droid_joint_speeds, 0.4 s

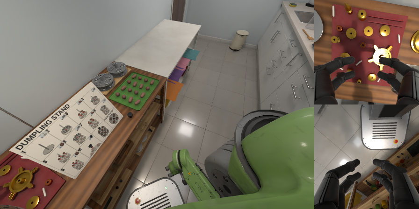R joints -10 -51 20 118 148 104 68, 191 -176 706, 0 0 -100, 0 100 0, 29, tips 18 -23 147, 18 23 146, -18 23 146, -18 -23 147. L joints 59 9 71 36 56 -141 136, 350 639 973, 8 9 -99, 77 -64 1, 50, tips 18 33 132, 18 -33 132, -18 -33 132, -18 33 132. Torso joints 695. Base. Head -21 52. Camera 101 -25 1534, 57 -22 -79, -35 -94 0

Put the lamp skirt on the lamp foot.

[0.01, 0.00, 0.00, 0.00, 0.00, 0.00, -0.01, 0.77, 0.000, 0.000, 0.000, 0.000, 0.000, 0.000, 0.000, 0.000, 0.000, 0.000, 0.000, 0.000, 0.38, 0.20, -0.50, -0.08, -0.21, 0.26, -0.52, 0.60, 0.000, 0.000, 0.000, 0.000, 0.000, 0.000, 0.000, 0.000, 0.000, 0.000, 0.000, 0.000, 0.000, 0.000, 0.000, 0.000, 0.00, 0.00]
